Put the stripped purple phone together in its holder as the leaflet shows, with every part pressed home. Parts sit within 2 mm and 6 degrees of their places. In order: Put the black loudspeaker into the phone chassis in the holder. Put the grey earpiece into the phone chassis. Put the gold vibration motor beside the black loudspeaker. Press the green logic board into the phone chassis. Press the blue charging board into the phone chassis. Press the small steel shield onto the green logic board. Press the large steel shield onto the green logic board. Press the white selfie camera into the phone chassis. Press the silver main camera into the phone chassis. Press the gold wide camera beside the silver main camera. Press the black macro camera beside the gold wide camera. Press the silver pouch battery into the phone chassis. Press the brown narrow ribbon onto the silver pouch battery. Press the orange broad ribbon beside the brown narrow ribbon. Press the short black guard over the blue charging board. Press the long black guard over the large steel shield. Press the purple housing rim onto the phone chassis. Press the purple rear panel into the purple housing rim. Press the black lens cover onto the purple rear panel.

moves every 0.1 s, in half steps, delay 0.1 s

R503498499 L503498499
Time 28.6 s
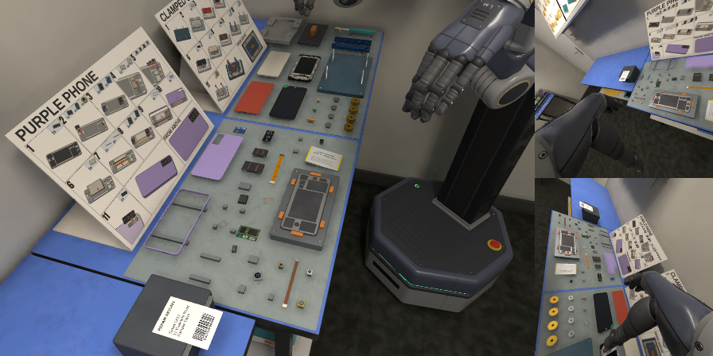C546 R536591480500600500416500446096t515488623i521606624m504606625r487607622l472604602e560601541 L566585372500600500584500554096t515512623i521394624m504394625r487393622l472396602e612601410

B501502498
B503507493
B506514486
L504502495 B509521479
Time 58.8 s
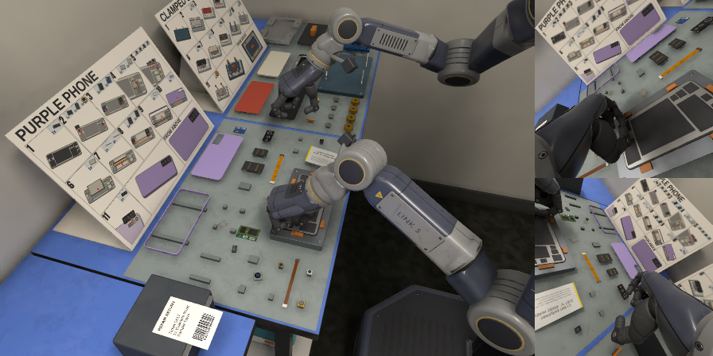C546 R517645443500600500404500474026t516518606i517575607m506544575r490540566l479539560e615618455 L510657369499600501596501473000t518460605i520450606m506455564r490458557l478459552e588637311

L503488497t501499500i499500500m500501502r500500502l500500501
L503482499t500501500i499496500m500501506r500500504l500501503
L503482499t500509501i498487501m500501508r500503505l501502507
L503484499t500510501m500500504r500502506
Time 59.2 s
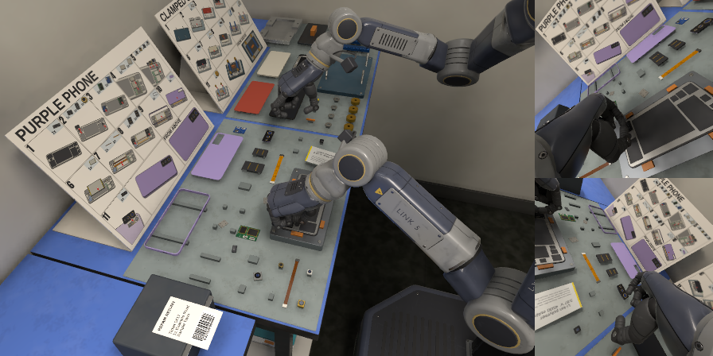C546 R517645443500600500404500474026t516518606i517575607m506544575r490540566l479539560e615618455 L510655368500600500596500473000t518461606i519448607m507456567r490458559l478459553e587637312

L501490498m500500502
Lt500503500m500500502
Lr500500501l500500501
Lm500500502
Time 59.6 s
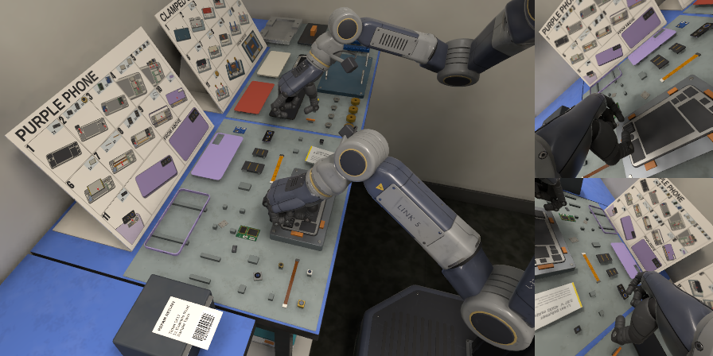C546 R517645443500600500404500474026t516518606i517575607m506544575r490540566l479539560e615618455 L510653369500600500596500473008t518470607i518436608m507457572r490460565l479461559e586637313

Lt500503500i500497500
L503504499500502500500
L503510499t500503500i500497499
L501512498501502498500
L501512498501504498500
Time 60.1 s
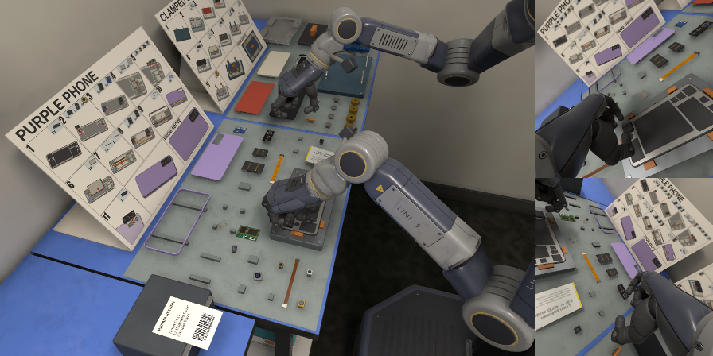C546 R517645443500600500404500474026t516518606i517575607m506544575r490540566l479539560e615618455 L510654369500600500596500472012t518473607i518433608m507456574r490460566l479461560e587637312

L501512498
L503510499
L503506499
hold
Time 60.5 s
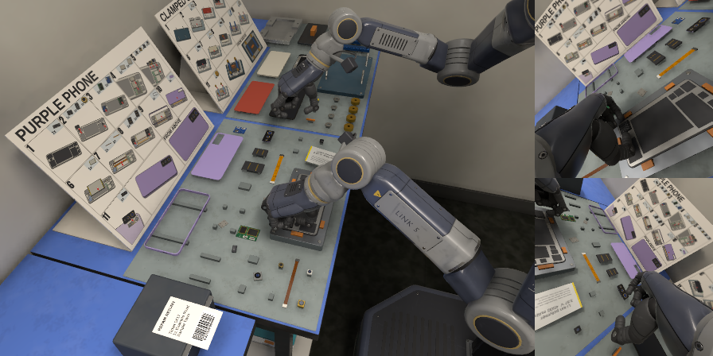C546 R517645443500600500404500474026t516518606i517575607m506544575r490540566l479539560e615618455 L510657369501600500596499470013t518473607i518433607m507456574r490460566l479461560e587637311

L501502498
hold
hold
L503502499
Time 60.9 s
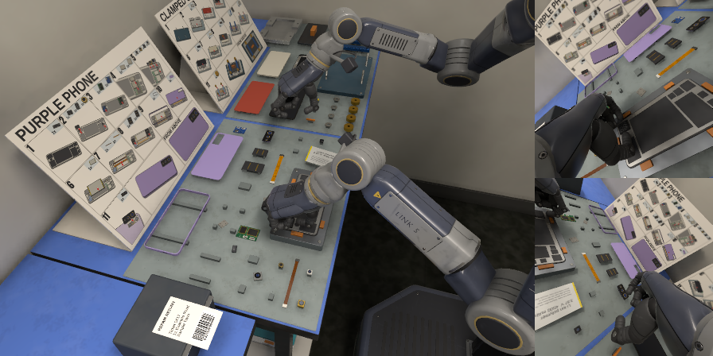C546 R517645443500600500404500474026t516518606i517575607m506544575r490540566l479539560e615618455 L510657369501600500596499470013t518473607i518433607m507456574r490460566l479461560e587637311

hold
hold
Lt500496500i500504501
Lt500495500
Li500505500
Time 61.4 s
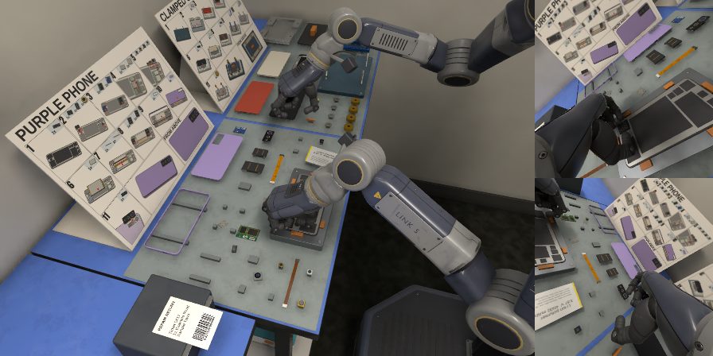C546 R517645443500600500404500474026t516518606i517575607m506544575r490540566l479539560e615618455 L510657369501600500596499471011t518471607i517434608m507456574r490460566l479461560e587637311

L501500498500502500500i500499500
Lt500499500
Lt500502500i500501500
L503500499t500501499i501504499m500500499r500499499l500500499
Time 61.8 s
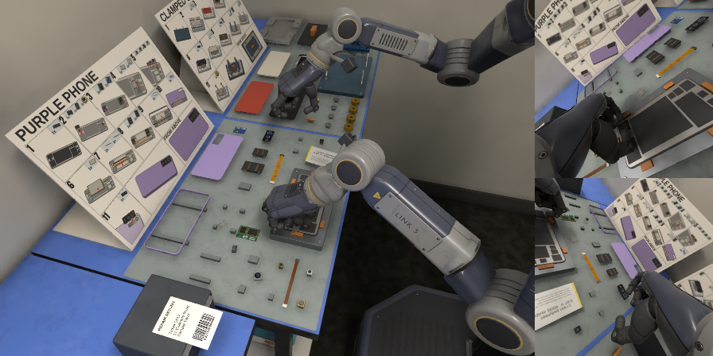C546 R517645443500600500404500474026t516518606i517575607m506544575r490540566l479539560e615618455 L510657369501600500595499470007t518468607i517434608m507456574r490460566l479461560e587637311

Lt500499498i501506498m500500497r500500497l500500497
Lr500500497l501500497
Lt500498499m500500497r500500497
Lm500500497r500500497l501499497
Lt500499500i500502500m500500497
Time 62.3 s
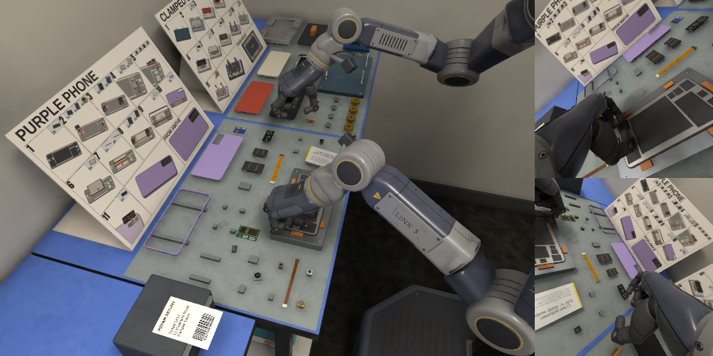C546 R517645443500600500404500474026t516518606i517575607m506544575r490540566l479539560e615618455 L510657369501600500595499470006t518469605i518438607m507456571r490460562l479461557e587637311

Lm500500497r500499498
Lt500499500i500503500l500499499
Lt500498500
Li501504499r500499499
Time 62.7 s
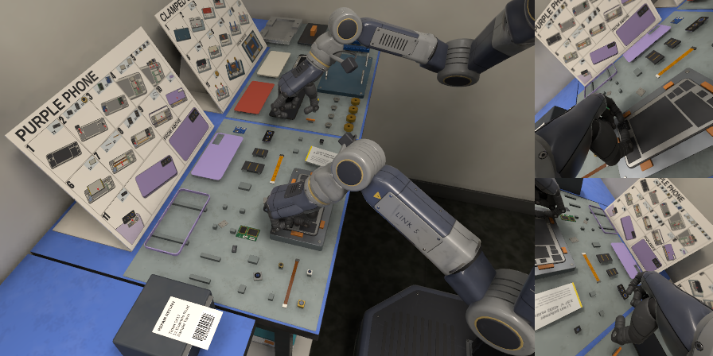C546 R517645443500600500404500474026t516518606i517575607m506544575r490540566l479539560e615618455 L510657369501600500595500470006t518468606i518438608m507456567r490459560l479460554e587637311

Lt500497499
Li501505498m500499499l500500499
Lr500499499
Lm500499498
Lr499499499l500499499
L501498496
hold
L503496499
Li501503499
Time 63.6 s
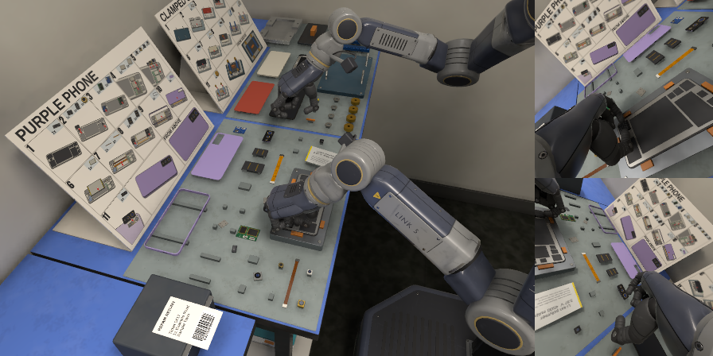C546 R517645443500600500404500474026t516518606i517575607m506544575r490540566l479539560e615618455 L510657369501600500595499470006t518468606i518438608m507455565r490457558l478459553e587637311

L503496499t500498499m500501502r500501501l500501501
hold
Li500503498m500501502r500501502l501501502
hold
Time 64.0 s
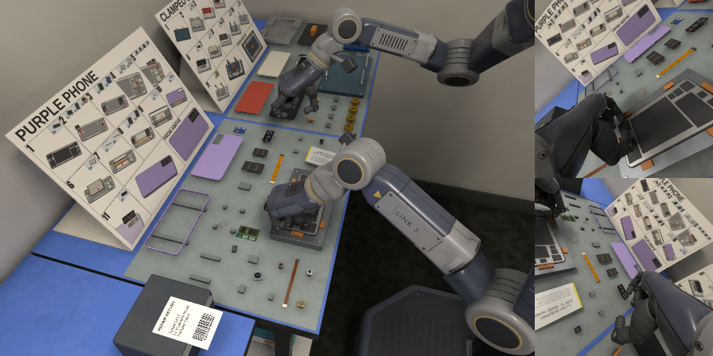C546 R517645443500600500404500474026t516518606i517575607m506544575r490540566l479539560e615618455 L510657369501600500595499470005t518468606i519438608m507456566r490458559l478459553e587637311

Lm500500501
hold
hold
L501500498
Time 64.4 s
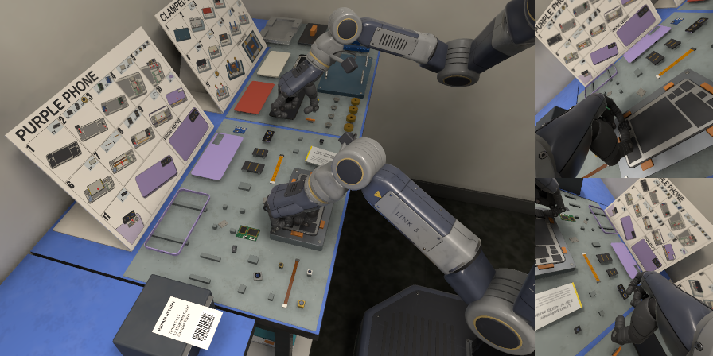C546 R517645443500600500404500474026t516518606i517575607m506544575r490540566l479539560e615618455 L511657369501600500595499470006t518468606i518438608m507456567r490459560l479460555e587637311

L501502498
L501504498
hold
hold
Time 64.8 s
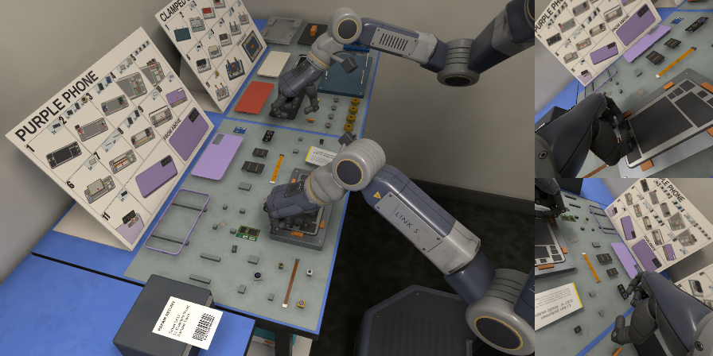C546 R517645443500600500404500474026t516518606i517575607m506544575r490540566l479539560e615618455 L510657369501600500595500470006t518468606i518438607m507456567r490459560l479460555e587637311

Li500502499
Lt500499500i500501500
Lt500501500i500499500
Lt500503500i500498500
Lt500504500i500496500
Lt500504500i500495500
Li499496501
Li499497501
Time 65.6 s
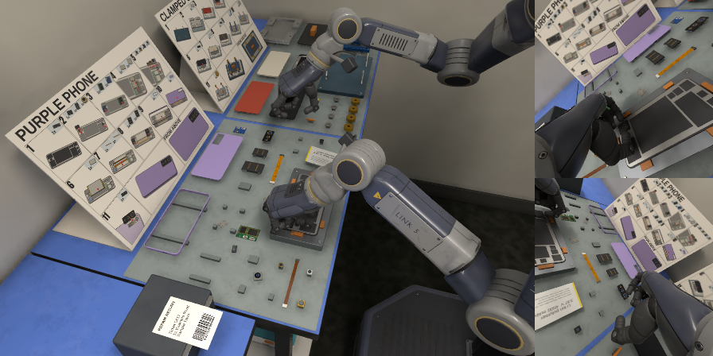C546 R517645443500600500404500474026t516518606i517575607m506544575r490540566l479539560e615618455 L510657369501600500595499470011t518472606i518435607m507456567r490459560l479460555e587637311

hold
L501498498
L501494498
L501490498i500498501
L501488498i500499500m500500502r500500502l500500501
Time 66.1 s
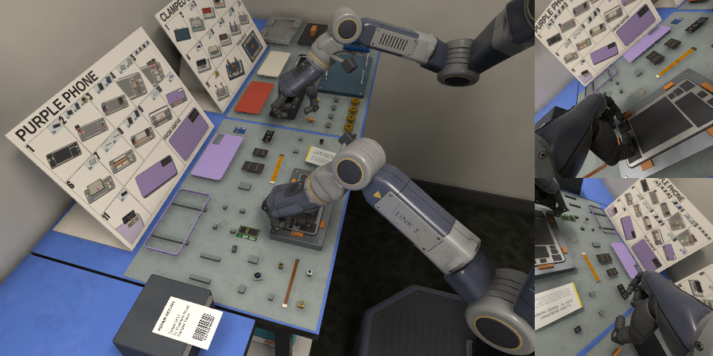C546 R517645443500600500404500474026t516518606i517575607m506544575r490540566l479539560e615618455 L510657369501600500595499470013t518473606i517433608m507456567r490459560l479460555e587637311

L501492498i500501500m500500504l500501502
Lm500500505l500501504
Lm500500504r500500502
Lr500500502
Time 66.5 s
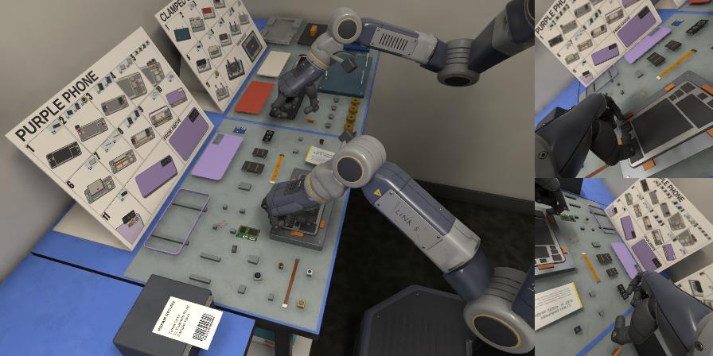C546 R517645443500600500404500474026t516518606i517575607m506544575r490540566l479539560e615618455 L510655369501600500595499470013t518473606i517433608m507456572r490459562l479461557e587637312

Lt500496500i501504500m500500502r500501504l500500502
Lt500498499i501502499m500500501r500501502l500500501
Lt500497500i500503500r500501502
L501500496t500497500i500505500
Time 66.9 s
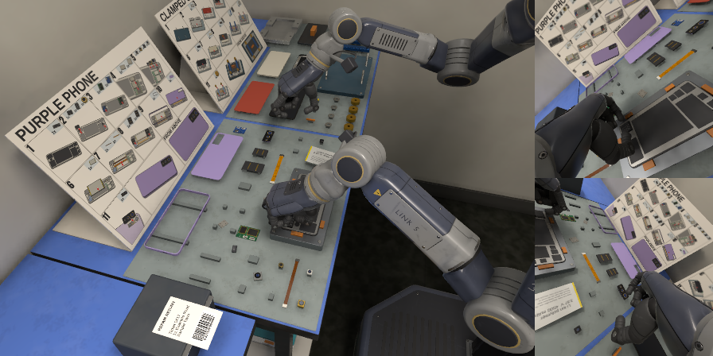C546 R517645443500600500404500474026t516518606i517575607m506544575r490540566l479539560e615618455 L510655369501600500595499470009t518471606i518436607m507456574r490460566l478461560e587637312

L502502494
Lt500497500i501505500
L501500496t500497500i501505500
Li501505500
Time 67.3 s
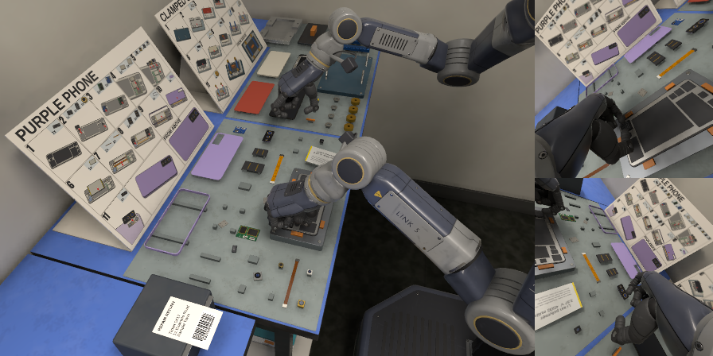C546 R517645443500600500404500474026t516518606i517575607m506544575r490540566l479539560e615618455 L510656368501600500595499470004t518468606i518441608m507456574r490460566l478461560e587637311

Lt500497500i500505500
Lt500497500i500505500
Lt500497500i500504500
Lt500497500
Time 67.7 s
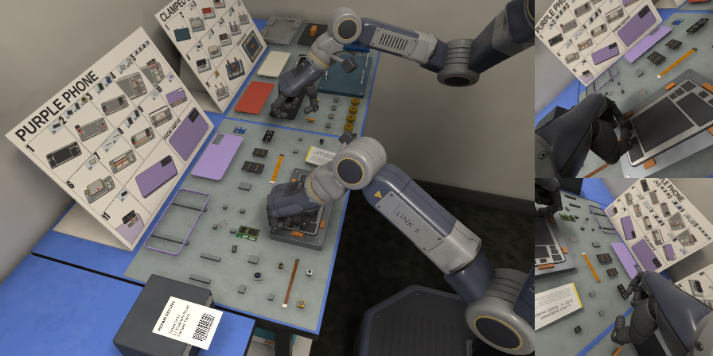C546 R517645443500600500404500474026t516518606i517575607m506544575r490540566l479539560e615618455 L510656368501600500595499470000t518464606i519447608m507456574r490460566l478461560e587637311

Lt500497500
L503500499t500496500
L503506499t500495500
L501510498t500500499i500501499
L501512498t501498498i501504498m500500499r500500499l501500499
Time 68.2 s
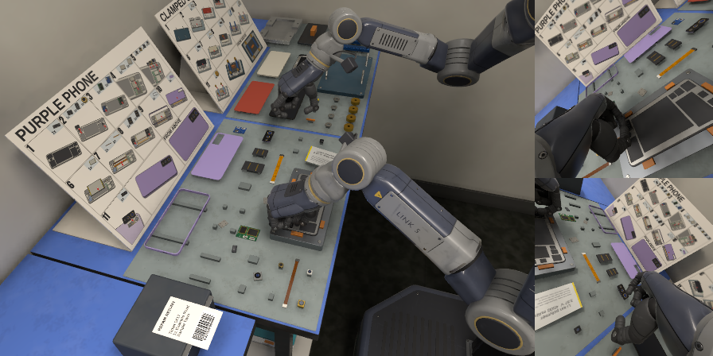C546 R517645443500600500404500474026t516518606i517575607m506544575r490540566l479539560e615618455 L511656368501600500595499470000t518460607i519448608m507456574r490460566l478461560e587637311

L503518497t501497498i501505498m500500497r500500497l501500497
L503522497
L505526498t500496499m500500497r500500497l501500497
L505528498m500500497r500500497l500500498
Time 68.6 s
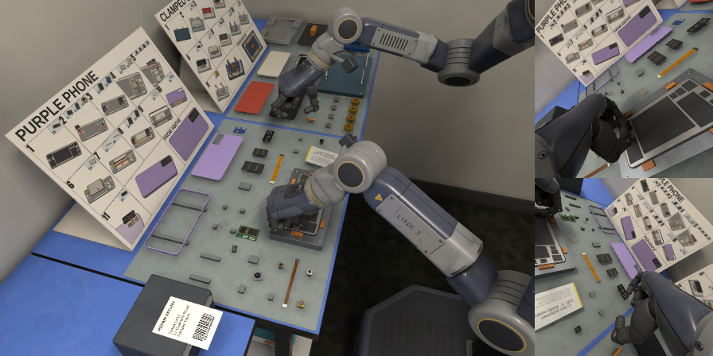C546 R518645443500600500404500474026t516518606i517575607m506544575r490540566l479539560e615618455 L510657368499600501595501470000t518461605i520450606m507456572r490460564l479461557e588637310

L505530498m500500497l500500498
L505532498i500503500m500500497r500500497l500500498
Lm500500497l500499498
hold
L506534496m500499498r500499498l500499499
